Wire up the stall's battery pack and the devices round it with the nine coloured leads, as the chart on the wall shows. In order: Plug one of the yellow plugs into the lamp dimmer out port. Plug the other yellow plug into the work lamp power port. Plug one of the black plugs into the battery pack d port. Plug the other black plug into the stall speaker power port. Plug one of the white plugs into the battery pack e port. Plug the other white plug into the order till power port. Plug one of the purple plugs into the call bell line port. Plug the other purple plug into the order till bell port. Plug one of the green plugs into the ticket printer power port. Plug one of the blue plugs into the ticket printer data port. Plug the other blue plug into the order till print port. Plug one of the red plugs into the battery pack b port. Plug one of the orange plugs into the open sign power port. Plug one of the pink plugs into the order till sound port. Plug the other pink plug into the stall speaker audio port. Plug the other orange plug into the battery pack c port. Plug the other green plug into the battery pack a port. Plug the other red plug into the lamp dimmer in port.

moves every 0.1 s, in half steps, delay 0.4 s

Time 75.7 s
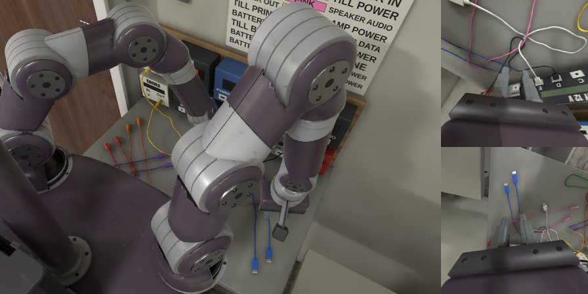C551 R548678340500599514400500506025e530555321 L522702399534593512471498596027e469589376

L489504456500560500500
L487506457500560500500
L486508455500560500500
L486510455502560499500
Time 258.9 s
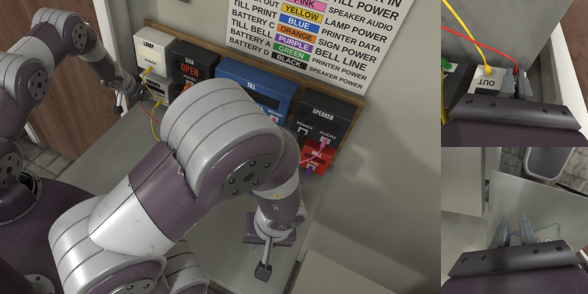C551 R538678322501599514400500506024e510560296 L450713472527583549412500548011e427608407

L502496504
L500496500
L497496495
hold
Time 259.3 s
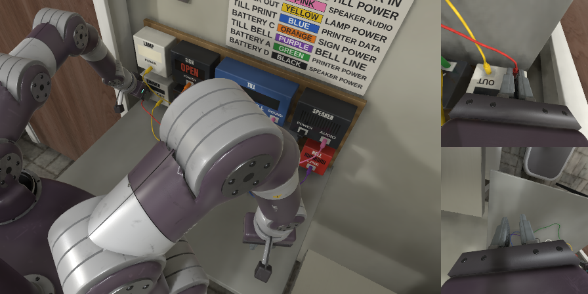C551 R538678321501599514400500506024e510560296 L450713473526583548412500548011e427608407

L497496495
hold
hold
L498496496
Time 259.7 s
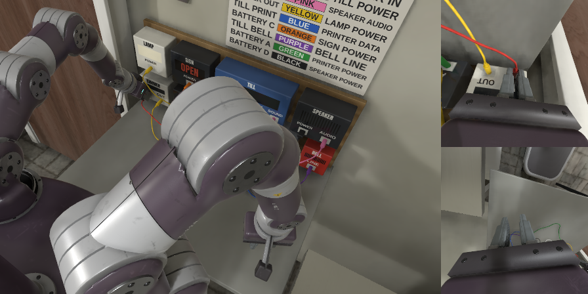C551 R539678322501599514400500506024e510560296 L450713473527583549412500548011e426608406

hold
hold
hold
L498498496500500500514
L498498496500500500511
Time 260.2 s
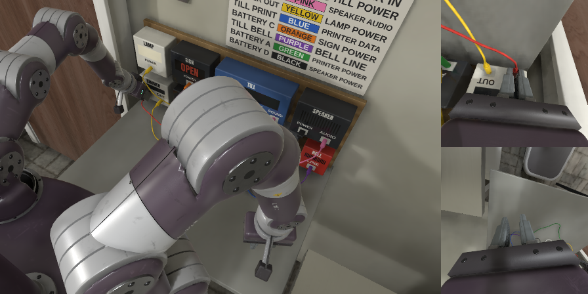C551 R539678322501599514400500506024e509560296 L450713473527583549412500548011e426608406

hold
hold
L496492493
L487476475
L476464452
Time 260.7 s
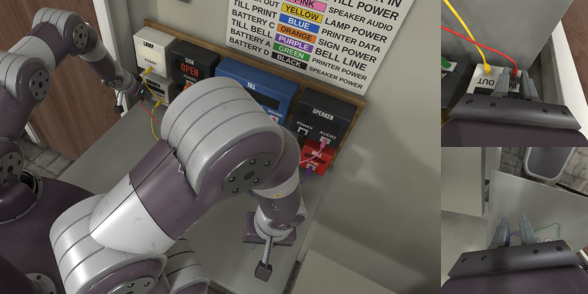C551 R538678322501599514400500506024e509560296 L450713473527583549412500548022e426608406

L462464429498500501500
L454466413495500503505
L451464406491500504500
L451460406487500506506
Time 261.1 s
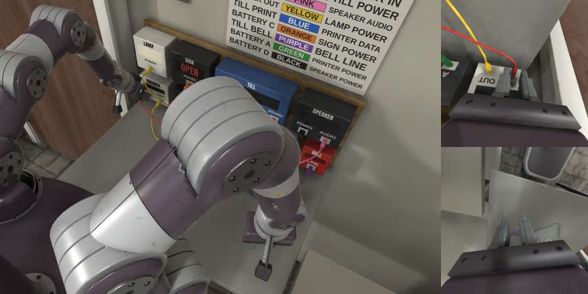C551 R539678322501599514400500506024e509560296 L448710470527582550412500548022e425602404

L451458408486500507500
L451458408484500508504
L453458412484500508500
L459460418486500507503
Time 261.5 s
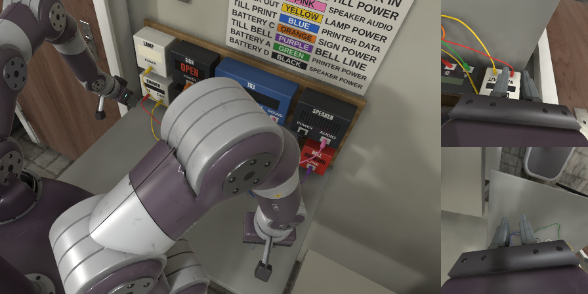C551 R538678322501599514400500506024e510560296 L439702451525585546412500548033e419587396

L468468436487500506500
L477478454491502504500
L487490475495502503500
L495498489
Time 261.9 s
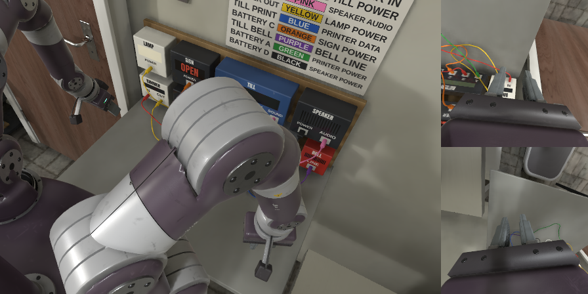C551 R538678322501599514400500506024e510560296 L429693432520590538412500548040e414574386

hold
hold
L499498498
hold
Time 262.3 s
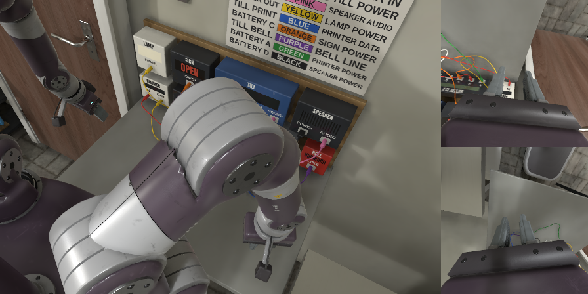C551 R538678322501599514400500506024e510560296 L424689424518593533412500548040e413569383

hold
L499498498
hold
hold
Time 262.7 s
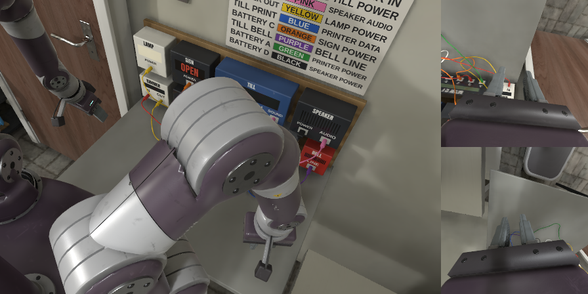C551 R538678322501599514400500506024e510560296 L424689424518593533412500548040e413569383

hold
hold
hold
hold
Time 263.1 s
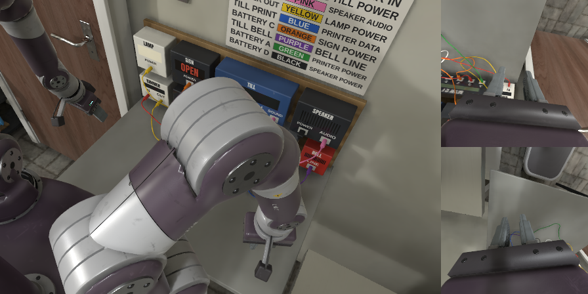C551 R538678322501599514400500506024e510560296 L424689424518593533412500548040e413569383

hold
